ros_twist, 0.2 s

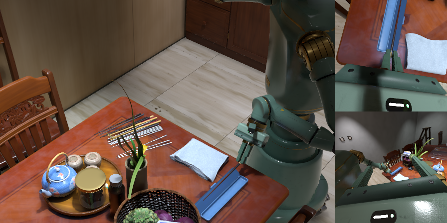R 418 -84 511, -6 100 -7, 99 7 11, 110. L 338 393 77, 39 42 -82, 72 -70 -1, 7. Camera 710 1598 1317, -7 -77 -64, -100 8 1

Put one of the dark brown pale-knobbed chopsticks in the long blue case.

right_twist: {linear: {x: 0.000, y: 0.000, z: 0.000}, angular: {x: 0.00, y: 0.00, z: 0.00}}
right_gripper: {position: 0.110}
left_twist: {linear: {x: 0.000, y: 0.000, z: 0.000}, angular: {x: 0.00, y: 0.00, z: 0.00}}
left_gripper: {position: 0.000}
